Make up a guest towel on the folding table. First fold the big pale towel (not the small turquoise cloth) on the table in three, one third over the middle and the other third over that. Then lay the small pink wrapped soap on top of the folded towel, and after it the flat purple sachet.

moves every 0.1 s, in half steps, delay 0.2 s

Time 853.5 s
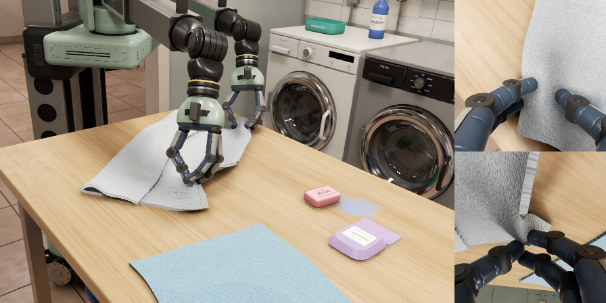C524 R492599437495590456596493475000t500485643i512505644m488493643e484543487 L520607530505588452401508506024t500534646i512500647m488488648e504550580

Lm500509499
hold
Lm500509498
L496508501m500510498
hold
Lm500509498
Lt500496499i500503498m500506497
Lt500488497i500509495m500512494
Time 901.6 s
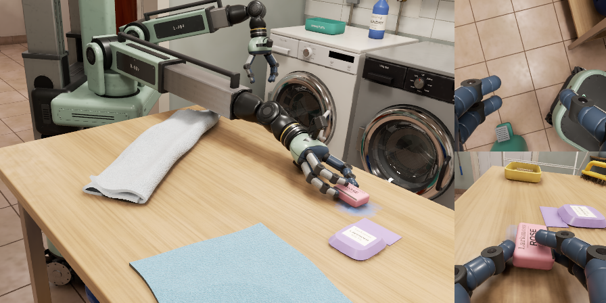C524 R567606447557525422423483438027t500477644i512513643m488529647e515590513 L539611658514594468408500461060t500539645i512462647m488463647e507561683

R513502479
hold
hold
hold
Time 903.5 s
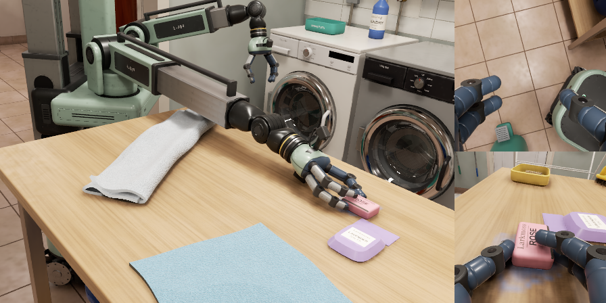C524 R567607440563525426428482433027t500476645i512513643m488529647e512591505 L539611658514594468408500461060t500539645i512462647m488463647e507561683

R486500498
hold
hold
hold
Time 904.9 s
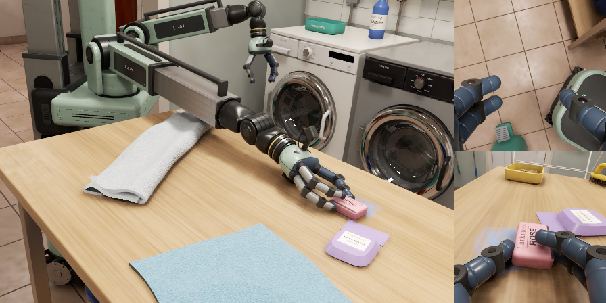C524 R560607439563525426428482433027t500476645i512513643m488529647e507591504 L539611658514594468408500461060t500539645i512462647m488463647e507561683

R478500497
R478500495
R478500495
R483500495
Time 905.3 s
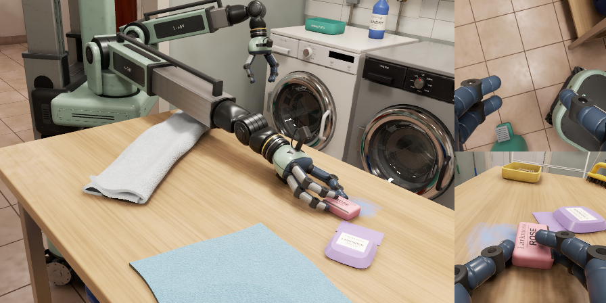C524 R557607439563525426428482433027t500476645i512513643m488529647e504591504 L539611658514594468408500461060t500539645i512462647m488463647e507561683

hold
hold
hold
hold
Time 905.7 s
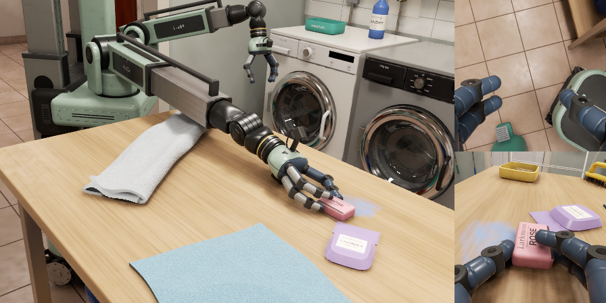C524 R555607438563525426428482433027t500476645i512513643m488528647e502591503 L539611658514594468408500461060t500539645i512462647m488463647e507561683

R494500498
R489500496
R483500495
R481500494
R481500492
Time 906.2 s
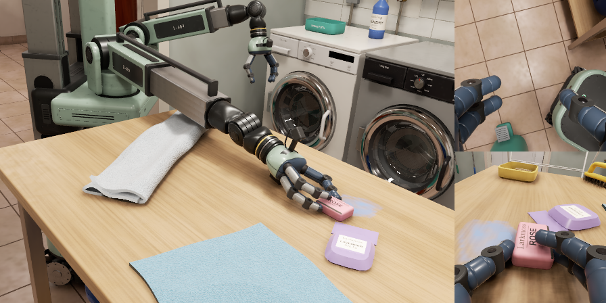C524 R554607438563525426428482433028t500476645i512513643m488528647e501591503 L539611658514594468408500461060t500539645i512462647m488463647e507561683

R481500492
R482500490
R482500490
R482500490
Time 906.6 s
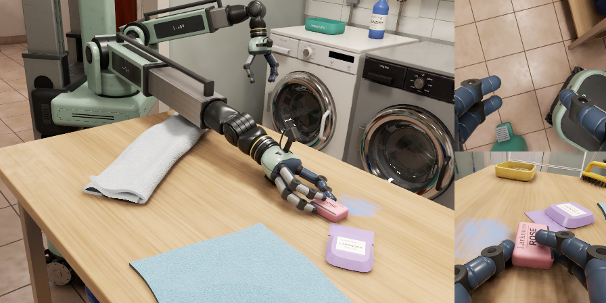C524 R551607437563525426428482433028t500476645i512513643m488528647e498591502 L539611658514594468408500461060t500539645i512462647m488463647e507561683

R484500491
R487500494
hold
hold
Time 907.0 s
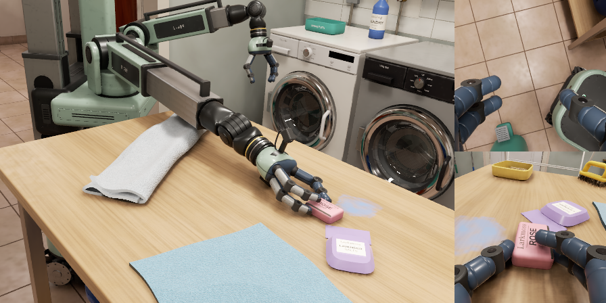C524 R549607435563525426428482433028t500476645i512513643m488528647e496591501 L539611658514594468408500461060t500539645i512462647m488463647e507561683

hold
hold
R491486510
R478472523502500501500
R454450540503498503500
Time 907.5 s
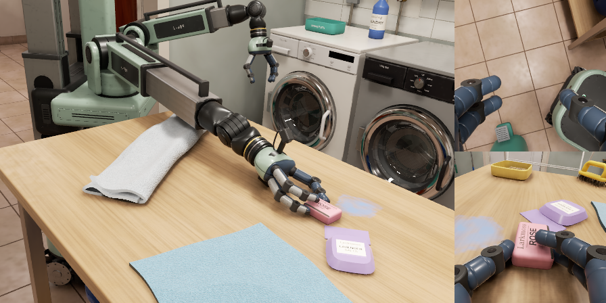C524 R548607435563525426428482433027t500476645i512513643m488528647e496591501 L539611658514594468408500461060t500539645i512462647m488463647e507561683

R430436552505494506500
R408432555506492506500
R396434554508488507500
R387442553506486506500
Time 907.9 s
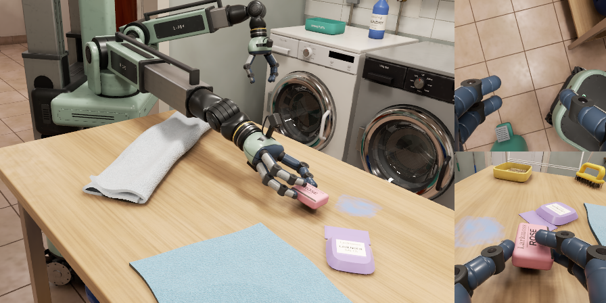C524 R539599442563528428430482431027t500476645i512513643m488528647e486582507 L539611658514594468408500461060t500539645i512462647m488463647e507561683

R381450554506484506500
R377462554505482506500
R375470554505480506500
R374480556503478505500
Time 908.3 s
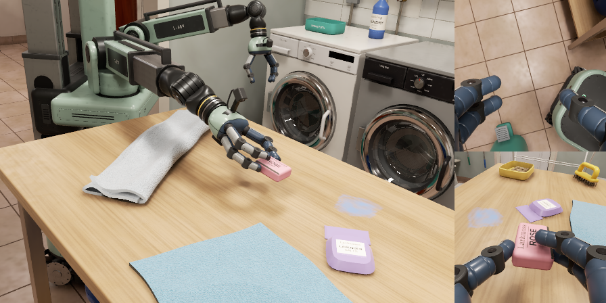C524 R520591450568533434436483425027t500476645i512513643m488528647e468573513 L539611658514594468408500461060t500539645i512462647m488463647e507561683

R374486556503478503500
R374492558501478502500
R374496558501478502500
R374500558501478502500
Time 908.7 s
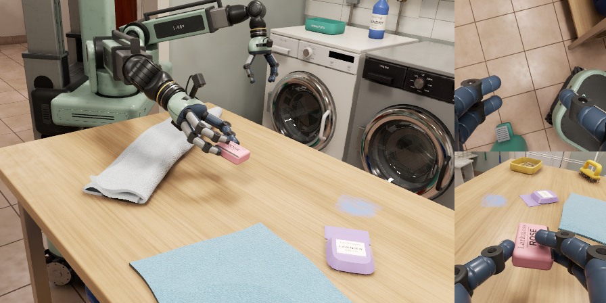C524 R501589459574535443445483418027t500476645i512513643m488528647e448571518 L539611658514594468408500461060t500539645i512462647m488463647e507561683

R374502556501478502500
R374506556501478502500
R374510556501478502500
R377522554501478502500
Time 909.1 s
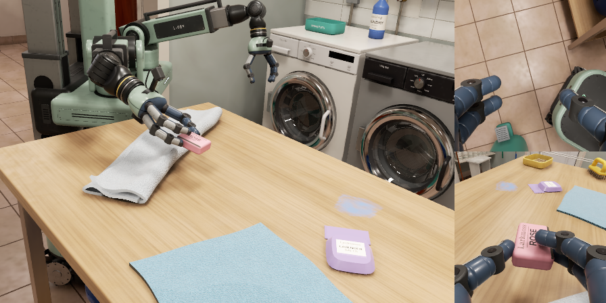C524 R481590469580537452455483412027t500476645i512513643m488528647e429571522 L539611658514594468408500461060t500539645i512462647m488463647e507561683

R384534552502480501500
R410544541502484501500
R441548528
R470546516
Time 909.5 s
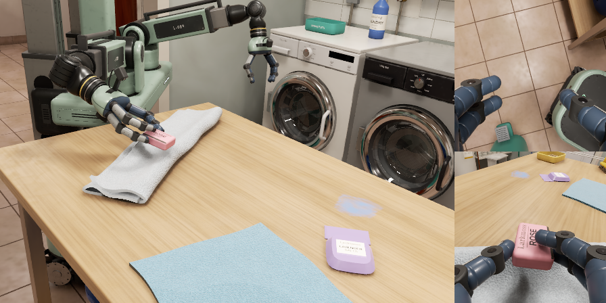C524 R462594477584537461465483408027t500476645i512513643m488528647e412574526 L539611658514594468408500461060t500539645i512462647m488463647e507561683

R488538507
R495528503
R498518501
R499512502
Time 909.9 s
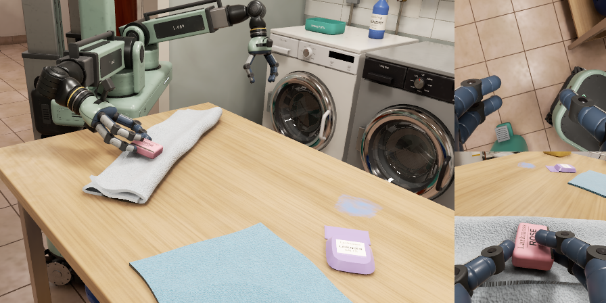C524 R459601479585538463467483407027t500476645i512513643m488528647e409579526 L539611658514594468408500461060t500539645i512462647m488463647e507561683

hold
hold
R502498501
hold
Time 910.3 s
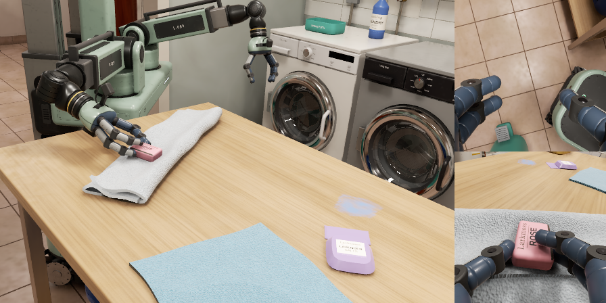C524 R458602479585538463467483407027t500476645i512513643m488529647e409580527 L539611658514594468408500461060t500539645i512462647m488463647e507561683

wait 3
R502498501
hold
hold
Rt500486501i500511503m500512501
R502500501
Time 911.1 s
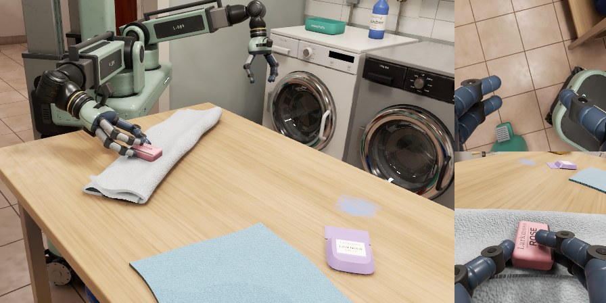C524 R459602479585538463467483407027t500476645i512513643m488529647e409580526 L539611658514594468408500461060t500539645i512462647m488463647e507561683

Rt500485501i500511503
Rt500485500i500512502m500512500
Rt500485500i500512502m500512500
Rt500486499i500511501m500512499
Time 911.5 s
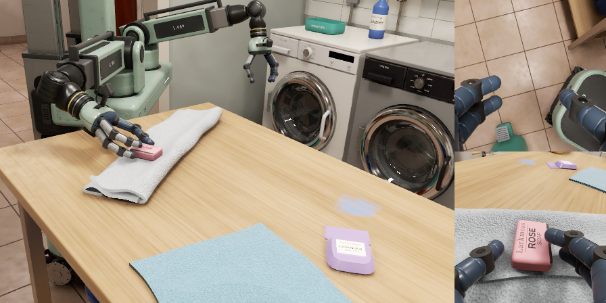C524 R459603479585538463467483407056t500460646i512525647m488541648e409580526 L539611658514594468408500461060t500539645i512462647m488463647e507561683

Rt500489499i500510500m500512499
Ri500509500m500512499
Rt500497500i500509499m500512498
Ri500508499m500512498
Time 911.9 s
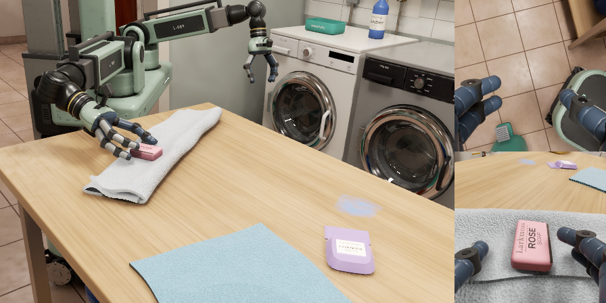C524 R459603479585538463467483407085t500445645i512538648m488556647e409580526 L539611658514594468408500461060t500539645i512462647m488463647e507561683

Rm500510498
Rm500507499
Rm500506499
Rm500505499
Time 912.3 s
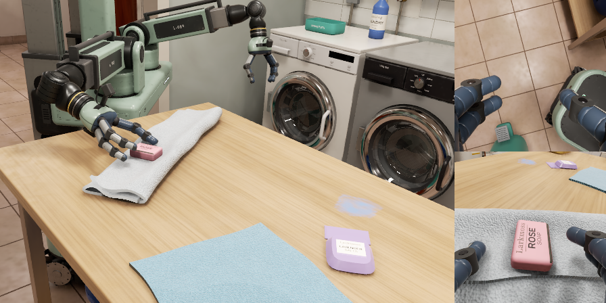C524 R459603479585538463467483407095t500444645i512546647m488568645e409580526 L539611658514594468408500461060t500539645i512462647m488463647e507561683

R502494501m500505499
R511474497m500504499
R526452491499502498500m500504499
R550428480499504498500m500504499
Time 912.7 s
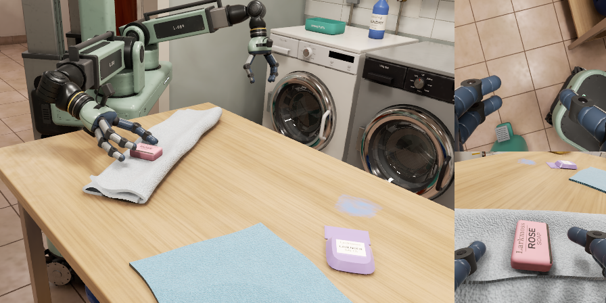C524 R459602479585538463467483407098t500444645i512546647m488574644e409580526 L539611658514594468408500461060t500539645i512462647m488463647e507561683

R572418470499508496500
R598426459500510494500m500503499
R617446452499514491500m500503499
R630466446499514489500m500503499
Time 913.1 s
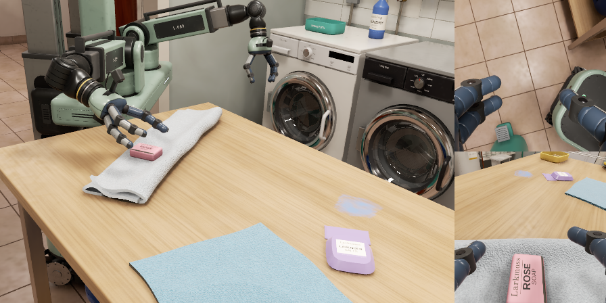C524 R469591474584536460464484408100t500444645i512546647m488577643e417572523 L539611658514594468408500461060t500539645i512462647m488463647e507561683

R637480443499514489500m500503500
R637492443499514489500m500503500
R638500444499516489500m500503499
R638504444499516489500t500501500m500505498
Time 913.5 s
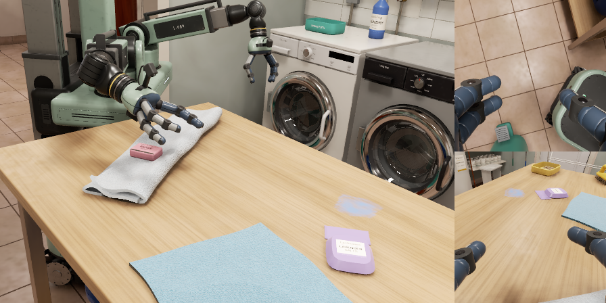C524 R489586465583532454457486411103t500444645i512546647m488582642e434570517 L539611658514594468408500461060t500539645i512462647m488463647e507561683

R639508442499516489500m500505498
R639512442499516489500m500504498
R639516442499516489500t500501500m500504498
R638520444499516489500
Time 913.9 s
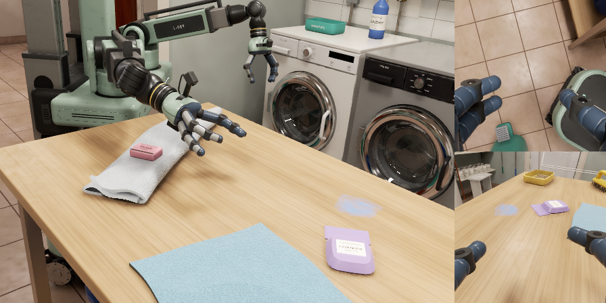C524 R511587456581527448449488415104t500445645i512546647m488587640e453573511 L539611658514594468408500461060t500539645i512462647m488463647e507561683

R637526443499514489500m500502499
R635532443499514489500t500501500
R632540444499514491500
R632548444499516491500
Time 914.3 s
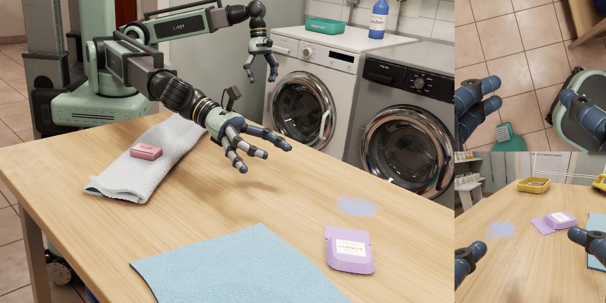C524 R533591446578523441442492419105t500446645i512546647m488590639e474578504 L539611658514594468408500461060t500539645i512462647m488463647e507561683

R625554448499514491500
R605550457500512492500
R579538468500510494500
R548522481
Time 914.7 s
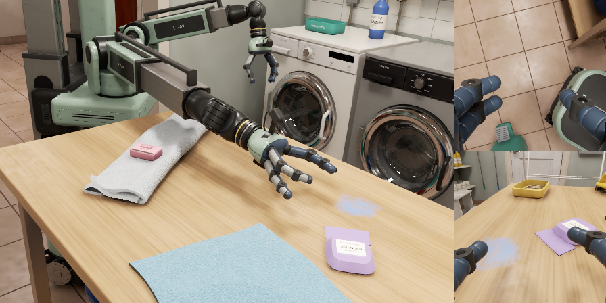C524 R552598438574519436436494424104t500447645i512546647m488590639e493586498 L539611658514594468408500461060t500539645i512462647m488463647e507561683

hold
hold
hold
hold
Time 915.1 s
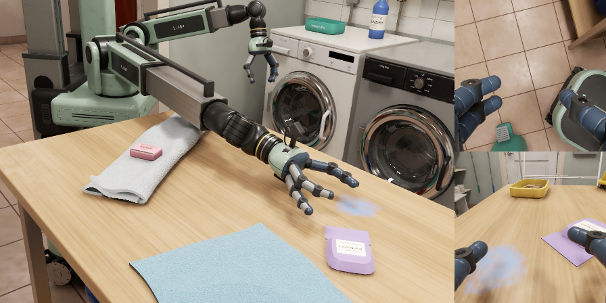C524 R558601435573518434433495426104t500446645i512546647m488590639e499589496 L539611658514594468408500461060t500539645i512462647m488463647e507561683

Rt500502500m500499500
Rt500515504i500495503m500491505
Rt500540506i500485507m500469515
Rt500561500i500472509m500438518
Rt500573484i500471506m500437513
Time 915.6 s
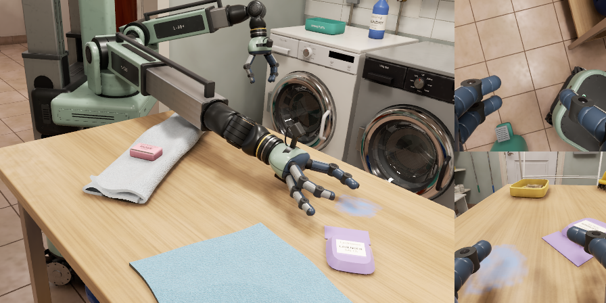C524 R558601435573518434433495426083t500461650i512542650m488580644e500590496 L539611658514594468408500461060t500539645i512462647m488463647e507561683

Rt500557479i500477502m500447503
Rt500536481i500488500
Rt500517489
Rt500518487i500491499
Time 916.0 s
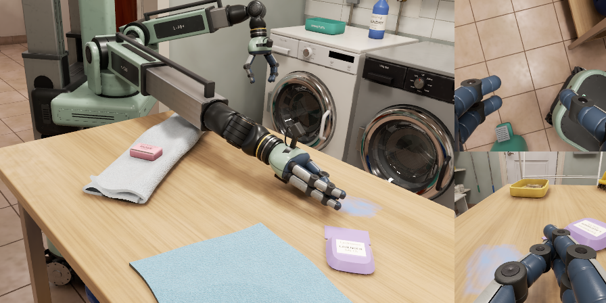C524 R558601435573518434433495426000t500522643i512524657m488524658e500590496 L539611658514594468408500461060t500539645i512462647m488463647e507561683

Rt500515489i500491500m500486499
Rt500514488e500500500 L502504501e502506499
Rt500515487m500486499e500502500 L502514501e502516499
Ri500494500m500490499e500504500 L500526500e501528498
Rt500518485i500493499m500491499e500504500 L499532502e500534500
